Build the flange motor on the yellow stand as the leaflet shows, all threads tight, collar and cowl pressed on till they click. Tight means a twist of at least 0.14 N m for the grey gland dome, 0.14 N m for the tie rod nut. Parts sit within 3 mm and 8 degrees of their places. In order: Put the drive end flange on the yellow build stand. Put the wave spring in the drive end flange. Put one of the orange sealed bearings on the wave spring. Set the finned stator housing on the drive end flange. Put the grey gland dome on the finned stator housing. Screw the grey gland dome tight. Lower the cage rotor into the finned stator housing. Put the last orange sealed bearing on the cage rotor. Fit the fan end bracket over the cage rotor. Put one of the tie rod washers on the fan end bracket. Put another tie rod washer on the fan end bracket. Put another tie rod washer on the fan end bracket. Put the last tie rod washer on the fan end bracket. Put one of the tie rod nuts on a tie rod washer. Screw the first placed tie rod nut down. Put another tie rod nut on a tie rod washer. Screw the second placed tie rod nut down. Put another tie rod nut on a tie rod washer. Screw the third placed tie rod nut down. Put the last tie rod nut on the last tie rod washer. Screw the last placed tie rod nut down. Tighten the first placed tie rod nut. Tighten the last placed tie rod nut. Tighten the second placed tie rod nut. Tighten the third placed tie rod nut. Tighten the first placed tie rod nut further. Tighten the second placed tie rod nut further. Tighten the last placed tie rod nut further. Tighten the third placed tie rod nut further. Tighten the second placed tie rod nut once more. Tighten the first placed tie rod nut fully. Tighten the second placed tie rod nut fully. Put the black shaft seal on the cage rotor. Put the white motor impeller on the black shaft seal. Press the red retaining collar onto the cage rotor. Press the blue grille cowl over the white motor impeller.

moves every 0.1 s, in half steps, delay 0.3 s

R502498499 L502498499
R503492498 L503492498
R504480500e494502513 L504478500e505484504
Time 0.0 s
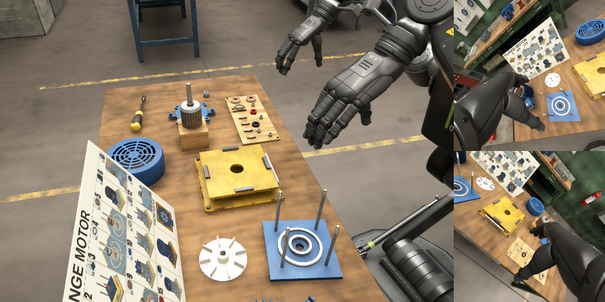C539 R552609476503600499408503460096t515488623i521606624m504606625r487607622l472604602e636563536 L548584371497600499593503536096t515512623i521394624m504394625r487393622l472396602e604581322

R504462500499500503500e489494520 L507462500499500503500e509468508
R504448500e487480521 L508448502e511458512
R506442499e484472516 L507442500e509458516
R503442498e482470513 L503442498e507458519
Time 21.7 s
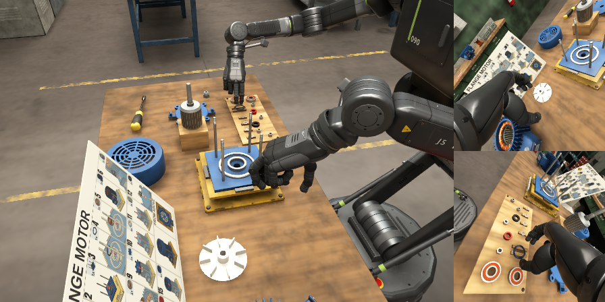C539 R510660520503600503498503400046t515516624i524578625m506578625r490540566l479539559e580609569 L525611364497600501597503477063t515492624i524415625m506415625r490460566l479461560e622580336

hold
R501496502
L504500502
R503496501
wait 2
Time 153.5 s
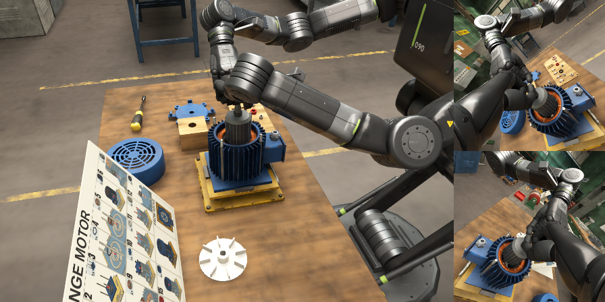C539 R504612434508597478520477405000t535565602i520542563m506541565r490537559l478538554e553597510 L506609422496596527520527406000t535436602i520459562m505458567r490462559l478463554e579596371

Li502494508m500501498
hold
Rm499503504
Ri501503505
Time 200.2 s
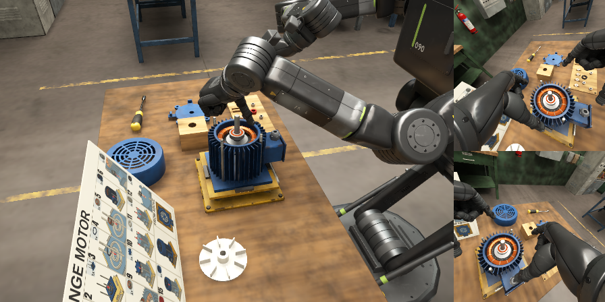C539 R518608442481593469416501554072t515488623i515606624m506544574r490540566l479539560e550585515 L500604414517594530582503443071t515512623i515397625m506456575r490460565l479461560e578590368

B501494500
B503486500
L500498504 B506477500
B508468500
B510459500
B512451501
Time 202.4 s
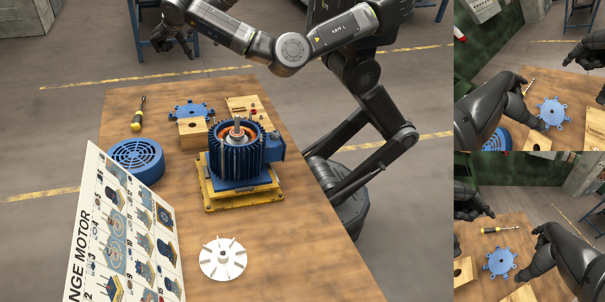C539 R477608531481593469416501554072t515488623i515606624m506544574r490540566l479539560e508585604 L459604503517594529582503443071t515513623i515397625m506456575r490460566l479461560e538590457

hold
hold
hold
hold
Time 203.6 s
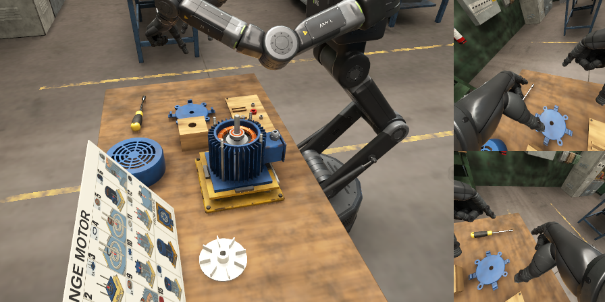C539 R472608540481593469416501554072t515488623i515606624m506544574r490540566l479539560e504585613 L454604512517594530582503443071t515513623i515397625m506456575r490460566l479461560e533590467

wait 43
R503514494t500505502i500496502e499496498 L502514492t500496501i500502500
R505530485t500512503i500495502r500500499e497490495 L504532484t500494502i500506502m500500499
R507540480t500525503i500482504m500500497r500500498l500501498e497486490 L506544478t500479504i500521503m500500497r500500498l500499498
R508542477t500506500i500498500m500500499r500501500l500501500e498492489 L506542478t500494500i500501499m501500500r500499500l500499500
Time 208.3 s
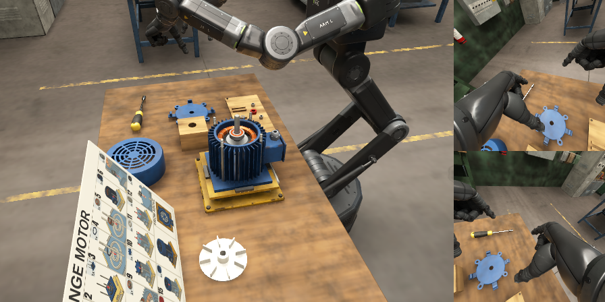C539 R472609539481593469416501554071t515488623i515605624m506544574r490540566l479539560e504585613 L454605512517594530582503443070t515512623i515398625m506456575r490460566l479461560e534591466

R507546480t500504499i500496500m500500501r500500501e501506486 L505542476t500492499i500502498m500500501r500500501
R505550481i500496498m500500502r500500501l500500501e503520485 L507548475t500497498i500501498r500500501l500500501
R505554481t500506499i500490499e504528484 L506554474t500491499i500509499
R505556476t500510500i500490500e507530480 L504556475t500492500i500509500m500500499r500500499l500500499
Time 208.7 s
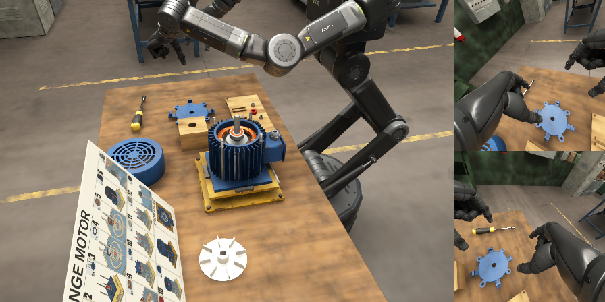C539 R473618535481593469416501554052t515503625i515596626m506544573r490540566l479539559e504583611 L455614507517594530582503443053t515499625i515408626m506456574r490459566l479461559e536595464

R506562478t500511500i500489500e508532482 L503562477t501477498i501522498m500500497r500500497l501500498
R507566480t501509500i501489500m500500499r500500499l501500499e510534481 L501568481t500497500i500503500m500501500r499500500l501500500
R507572484t502520497i502477497m500500497r500500497l501500497e510536485 L503574485t500498500i500503500m500500501r500500501
R507576489498502501500t500500499i500499500m500499500r499500500l501500500e514538488 L505574488t499500501i499500501
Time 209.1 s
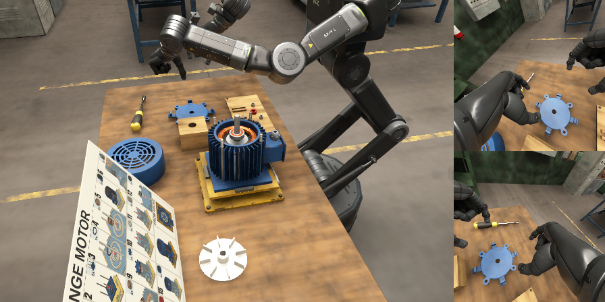C539 R474628531481593469416501554039t515510625i515585626m506544574r490540566l478539560e504588608 L456625502517594530582503443039t515490624i515417625m506456574r490460566l478461559e539599463

R507584496t499501500i499500500m500500501r500500501l500500501e515542494 L503580494t500490499i500512499m500500499r500500499l500500499
R503582501e515538498 L502576499t500499500i500501500m500500501r500500501l500500501
R501570502 L502568503t500497500i500502500m500500501r500500501
R500548500 L501548502t500502500i500496500m500500501r500500501l500500501
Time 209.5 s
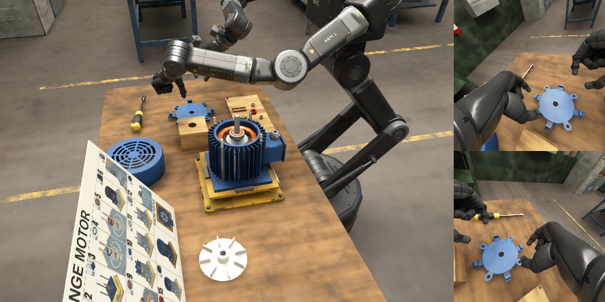C539 R475646528481593469416501554023t515520624i516573625m506543574r490540565l479539559e507597605 L456642499517594530582503443024t515481624i515427625m506456574r490460566l479461559e541606464

R502524499 L501524502
hold
Li499500500
hold
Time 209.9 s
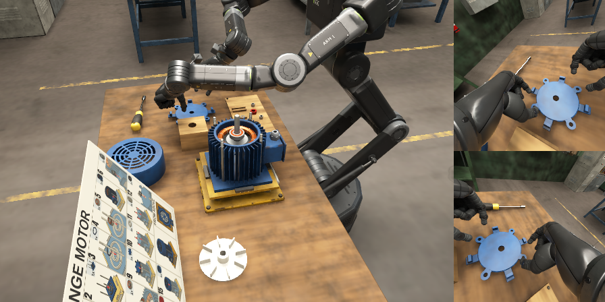C539 R475657527481593469416501554023t515520624i515574625m506543574r490540566l479539559e510602604 L456654499517594530582503443023t515480624i516427625m506457574r490460567l479461560e542609467

hold
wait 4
R501516502 L503518501500502500500
R502534499 L504538500
R503546498 L503552501
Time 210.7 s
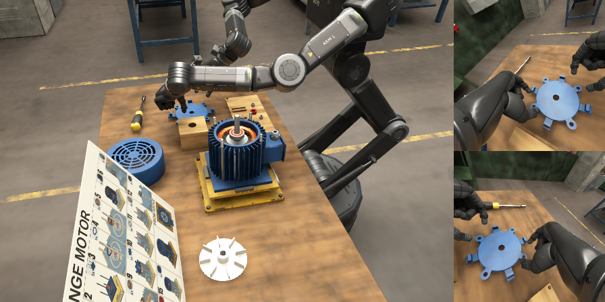C539 R475657527481593469416501554023t515520624i515574625m506543574r490540566l479539559e510602604 L456654499517594530582503443024t515480624i515427625m506457574r490460566l479461560e542609467

R503546498 L503552501
R504540500e508514491 L502542503
R502528499 L504528502
R503512501 L502510503
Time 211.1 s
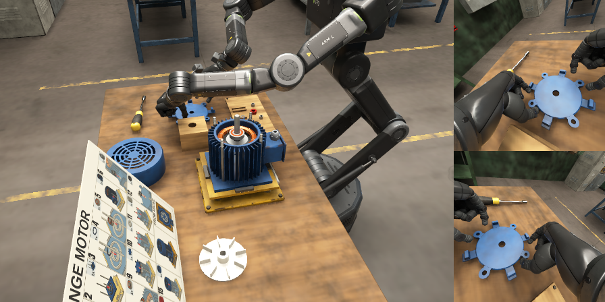C539 R475666527481593469416501554023t515520624i515574625m506543574r490540566l479539559e512607603 L456663499517594530582503442024t515480624i515427625m506457574r490460566l479461560e541610471

R503504501
hold
Rt500502500i500498500 Lt500498500i500502500
Rt500504500i500496500 Lt500496500i500504500
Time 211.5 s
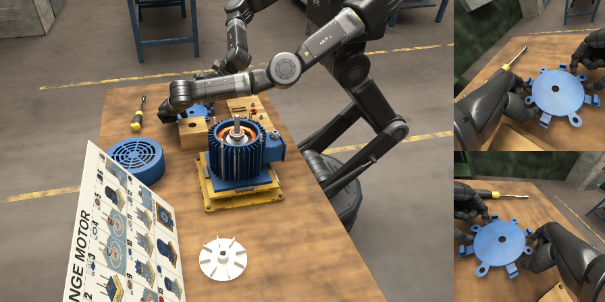C539 R475670527481593469416501554023t515520624i515574625m506543574r490540566l479539559e513608602 L456667499517594530582503442024t515480624i515427625m506457574r490460566l479461560e540610473

Rt500504500
Rt500504500i500496500 Lt500497500i500504500
Rt500504500i500496500 Lt500497500i500504500
Rt500504500i500496500 Li500504500
Rt500504500i500496500 Lt500497500i500504500
Rt500504500i500496500 Lt500497500i500504500
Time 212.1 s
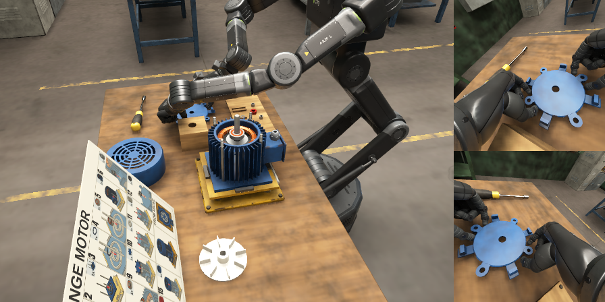C539 R475670527481593469416501554017t515525624i515569625m506543574r490540566l479539559e513608602 L456667499517594530582503442018t515476624i515431625m506457574r490460566l479461560e540610473

Rt500504500i500496500 Lt500497500i500505500
Rt500504500i500496500 Lt500496500i500505500
Rt500504500i500496500 Li500505500
Rt500501500i500499500 Lt501496500i501506500
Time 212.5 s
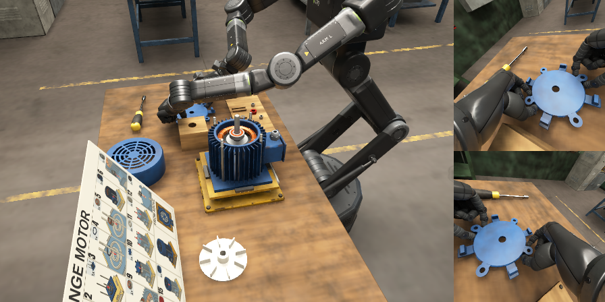C539 R475670527481593469416501554010t515529624i516565625m506543574r490540566l479539559e513608602 L456667499517594530582503442013t515473624i515434625m506457574r490460566l479461560e540610473

Rt500505498i501494498m500500499r500500499l500500499 Lt501496500i501507499
Rt501511496i502488496m500500497r500500497l500500497 Lt501501500i501507499
R501498502t501515495i502485495 Lt500499500i500504499
Rm500500497r500500497 Lt500492498i501509497m500500499r500500499l500500499
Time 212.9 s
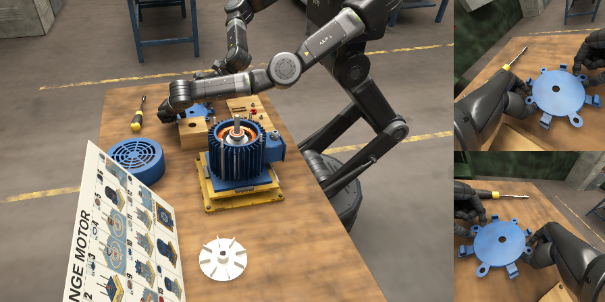C539 R475670527481593469416501554007t515531625i515563626m506544574r490540566l479539559e513608602 L456667499517594530582503442009t514471624i515438626m506457574r490460566l479461560e540610473

Rt501515495i502486495m500500497r500500497l501501498 Lt501484495i502513495m500500497r500500497l501500497
Ri502486495m500500497l501501498 Lt501483495i502515495
Rt502516495i503485495m500500497r500500497l501501498 Lt501489497i502509497m500500497r500500497
Rm500500497r500500497l500500498 Lt500492498i501507498m500500497r500500497l501500497
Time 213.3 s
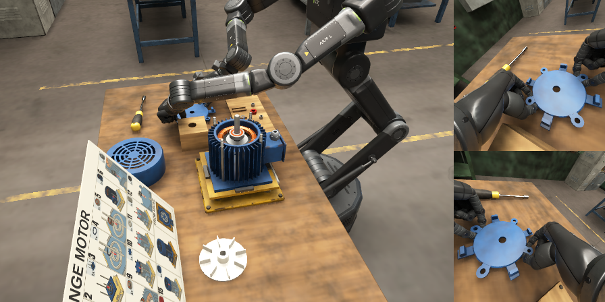C539 R475670527481593469416501554005t515532624i515561625m506544571r490540563l479539557e513608602 L456667499517594530582503442007t515471624i516441626m506457574r490460566l478461559e540610473

Rm500500497l500500498 Lm500500497r500500497
Rm500500497r500501497l500500498 Lm500500497r500500497
Lm500500497r500500497l500500498
R500496500m500500497l500501498
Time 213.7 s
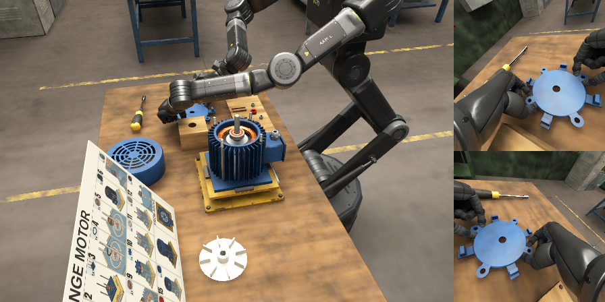C539 R475670527481593469416501554005t515533624i516561625m506544567r490540559l479540554e513608602 L456667499517594530582503442007t515470624i516441626m506456570r490460562l479461556e540610473

Lm500500497r500499498l500499498
Rm500501498r499501499
R502496499
Lm500499498r499499499l500499499
Rr500502500
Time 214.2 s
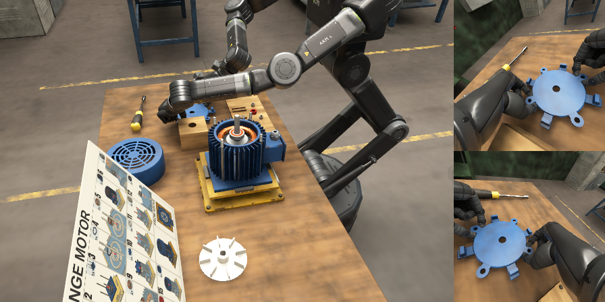C539 R475670527481593469416501554005t516533624i517561625m507545562r490541556l478541551e513608602 L456667499517594530582503442007t515470624i516441626m506456565r491459558l479460552e540610473

R500486500 L504488502
R500470500 L504474502r500498499
R500450500500500500500 L504450502t501491498i502509497
R501432497e484470500 L504430502t501489497i502511496
R499414498e480460502 L504412502t501487497i502512496m500500499
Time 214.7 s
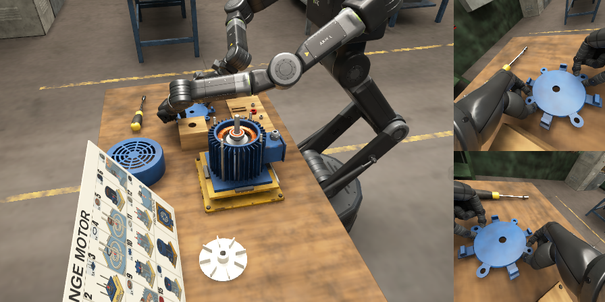C539 R475668527481593469416501555005t515533624i516561625m507545562r490543556l478541551e512607602 L456665499517594530582503443007t515470624i516441626m506455564r490458557l479459552e541610472

R498398501e478454506 L505400501t501485496i502514495r500500499l500499499
R499392505e479452508 L505392504t502484495i503515495
R500386504e480448505 L500388504t502483494i503517493
R501386502e483448498 L498390504
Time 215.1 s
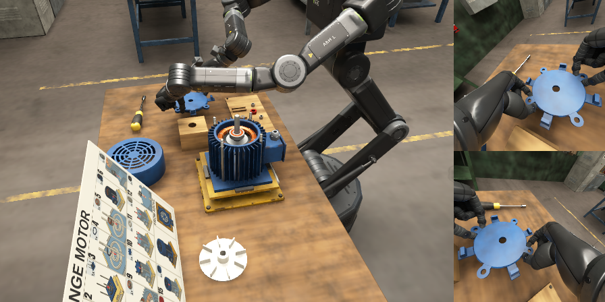C539 R475652526481593469416501555005t515533624i516561625m507545562r490543556l478541551e509600603 L456650498517594529582503443007t515469624i516441626m506455563r490457557l478459551e542608466

R503382498e483440494 L501392502t501484495
R504386500e480418493 L502392499i503517494
R504392502e480394498 L500390500
R503410505e487396501 L498404501
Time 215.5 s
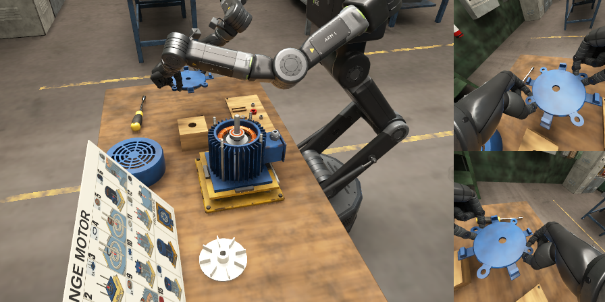C539 R474633527481593469416501555005t515533624i517561625m507545562r490543556l478541551e506592604 L456631499517594529582503443006t515469624i516441625m506455563r490457556l478458551e541603463

R505428504e494414501 L501426502
R506456503e498446501 L503458501
R504478502 L503480501
hold
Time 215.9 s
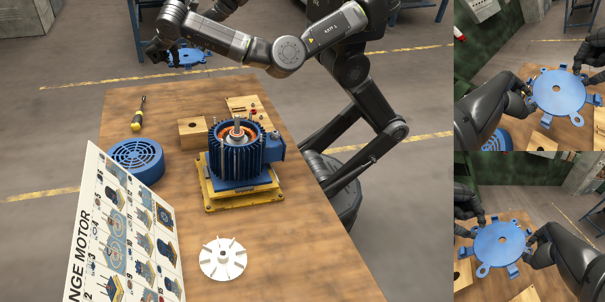C539 R475612527480593469416501555005t516533624i517561625m507545562r490543556l478541551e502570604 L456609499517594530582503442006t515469624i516441626m506455563r490457556l478458551e537592461

L502496499
hold
hold
hold
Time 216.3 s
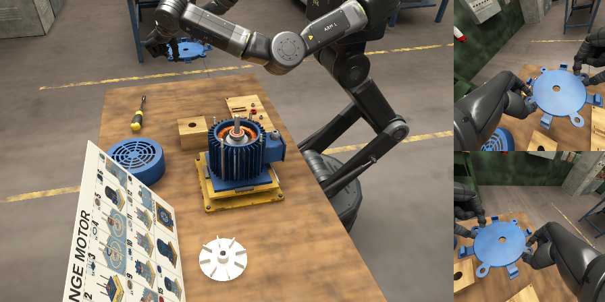C539 R475609527481593469416501555005t516533624i517561625m507545562r490543556l478541551e502567604 L456607499517594530582503442006t516469624i516441626m506455563r490457556l478458551e536592461

B500502500
B498509500
Rt502516495i501484494 B495518500
B493528500
B491536500
L505496493500500500500 B489546500
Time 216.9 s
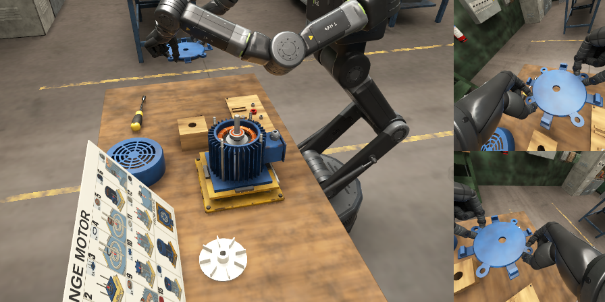C539 R475610526481593469416501555005t516533624i517561625m507545562r490543556l478541551e502567602 L456607498517594529582503442006t516469624i516441626m506455563r490457556l478458551e537592460

B487552500
Lt500483495 B486558500
B485561500
B484564499
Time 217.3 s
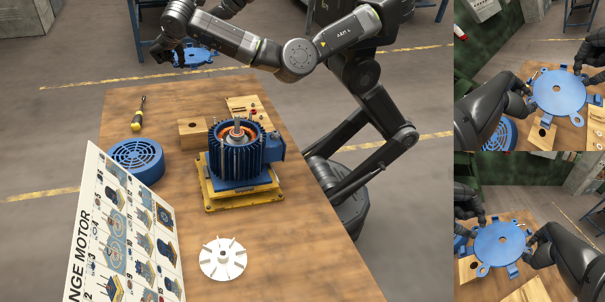C539 R483609510481593469416501554005t516533624i515561625m507545562r490543556l478541551e511567584 L464607482518594529582503442006t516469624i516441626m506455563r490457556l478458551e546591441

B484565499
B484565500
B485564500
B486561500
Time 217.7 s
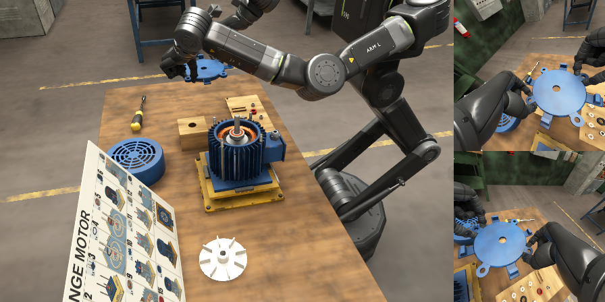C539 R493609489481593469416501554005t516533624i515561625m507545562r490543556l478541551e520567566 L473607462518594529582503442006t515469624i516441626m506455563r490457556l478458551e554591424

B486557500
B488549500
B489543500
B492534500
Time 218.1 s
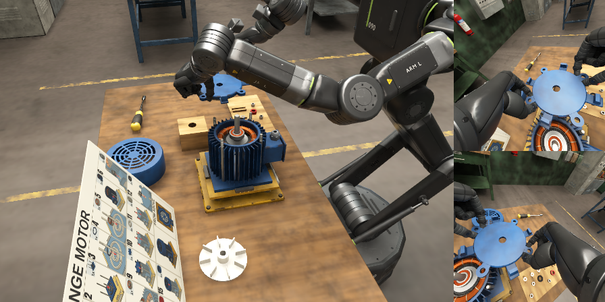C539 R504609464481593469416501555005t516533624i515561625m507545562r490543556l478541551e531567541 L485607437518594530581503442006t515469624i516441626m506455563r490457556l478458551e565591399

B494525500
B496516500
hold
L500496504
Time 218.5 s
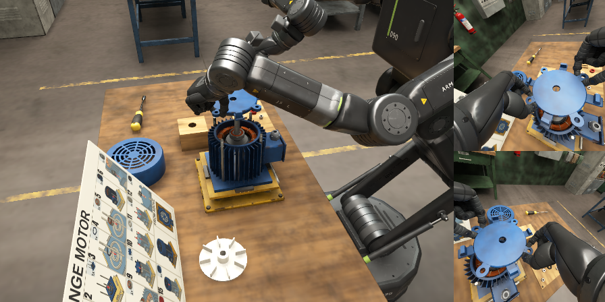C539 R512609447481593469416501555005t516533624i515561625m507545562r490543556l478541551e539567525 L493607419517594530582503442006t515469624i516441626m506455563r490457556l478458551e573591382

hold
hold
hold
R505498497 L505498497
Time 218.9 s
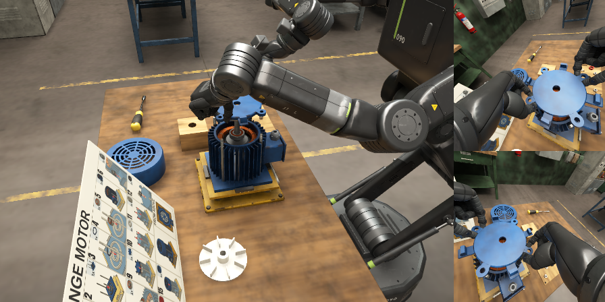C539 R514609444481593469416501554005t516533624i515561625m507545562r490543556l478541551e541567521 L495607416518594530582503442006t515469624i516441626m506455563r490457556l478458551e575591379

R502506496500496500500 L508504493501496502500
R501516495499494503500 L508512491499494503500
R501522495499494503500 L508520491499494503500
R501526495499494503500 L507522492499494503500
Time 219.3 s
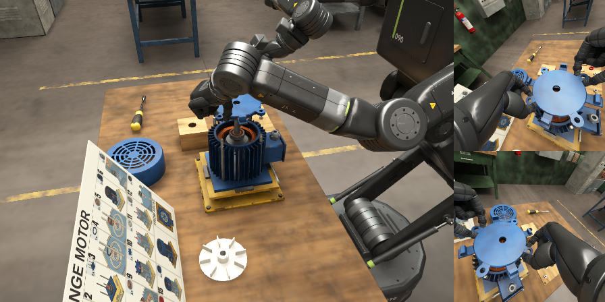C539 R514610444481593469416501555005t516533624i515561625m507545562r490543556l478541551e541567521 L495607416518594529582503442006t515469624i516441626m506455563r490457556l478458551e575591379

R502526499499496503500 L506524494
R503526501 L504524500
R502524503499500503500 L504522502499500503500
R502520503 L504520502
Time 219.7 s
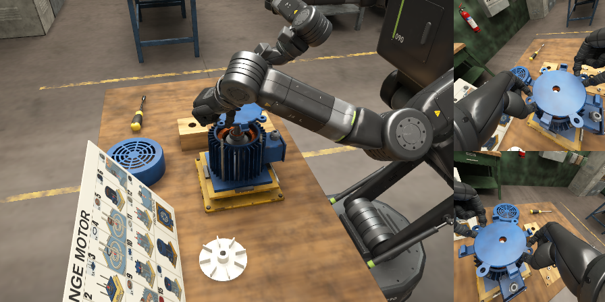C539 R514615442481593468414500550005t516533624i515561625m507545562r490543556l478541551e541570521 L496612414514594530584504446006t515469624i516441626m506455563r490457556l478458551e579597375

R502512503499500503500 L503510501
hold
L501496502
Rt501516495
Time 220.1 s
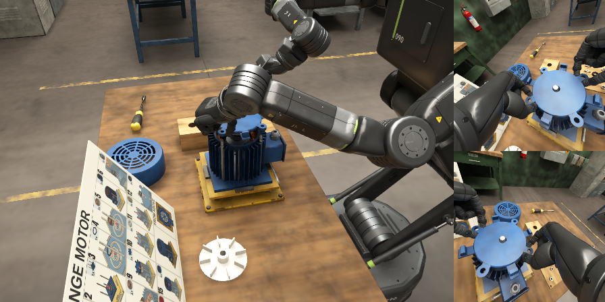C539 R514620442480592468413499550005t516533624i515561625m507545562r490543556l478541551e541573521 L496617414513595530584505447006t515469624i516441626m506455563r490457556l478458551e580599375

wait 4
R503496505
hold
hold
hold
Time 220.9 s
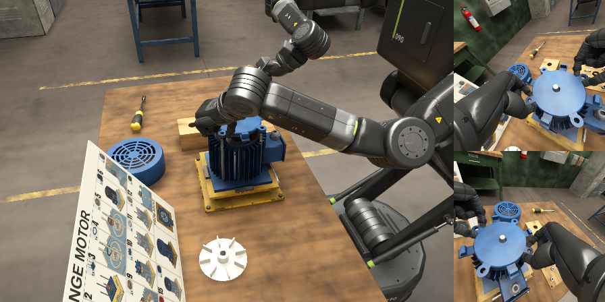C539 R514621442479592467414498550005t515533624i515561625m507545562r490543556l478541551e541573521 L496618414513595530584505446006t515469624i516441626m506455563r490457556l478458551e580599375

R502504503 L502502499
R501512502 L500510500500502500500
R502514503499502498500e501504497 L500514500
R502512503 L500514500
R502508503501500497500 L500510500499500498500
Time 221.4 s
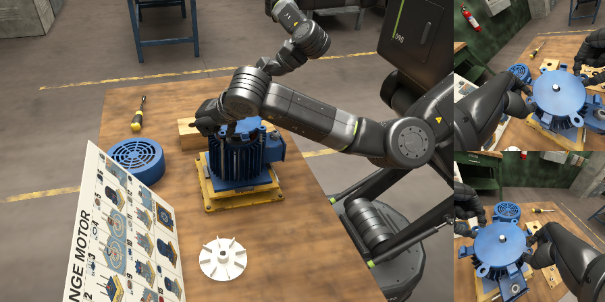C539 R514622443479592467413498550005t516533624i515561625m507545562r490543556l478541551e541574521 L496618414513595530584505446006t515469624i516441626m506455563r490457556l478458551e580600376

R502508503 L500508500
hold
R504500502
L502496499
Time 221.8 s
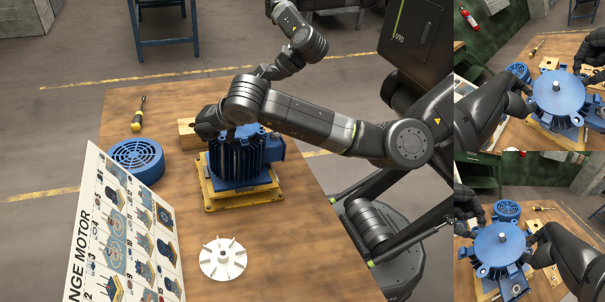C539 R513624442480592467414499551005t516533624i515561625m507545562r490543556l478541551e541575521 L496622414514594530584505446006t515469624i516441626m506455563r490457556l478458551e580600376

hold
hold
R503504505 L503502501
R503510505 L501508502
R502514503 L501510502
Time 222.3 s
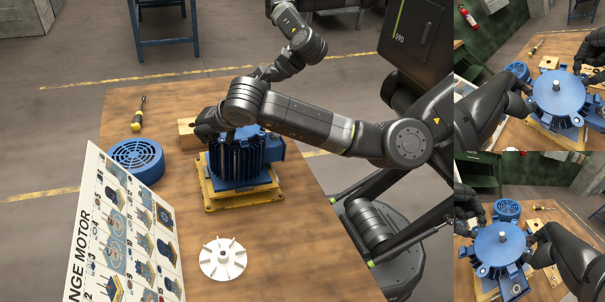C539 R513625442480593467414499551005t516533624i515561625m507545562r490543556l478541551e541575521 L496622414514594530584504446006t515469624i516441626m506455563r490457556l478458551e580601377

R502512503 L502508499
R502506503 L502506499
hold
hold
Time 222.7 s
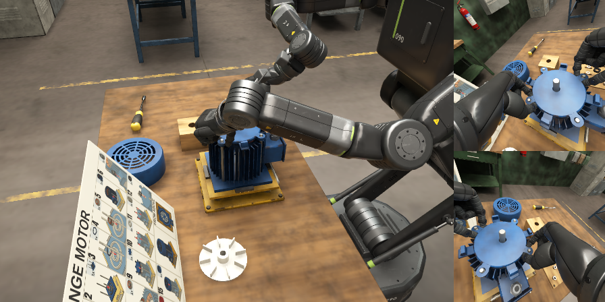C539 R513627442481592467414500550005t516533624i515561625m507545562r490543556l478541551e541576521 L495624414514594530584504446006t515469624i516441626m506455563r490457556l478458551e580601377

L501496502500500500500
hold
hold
hold
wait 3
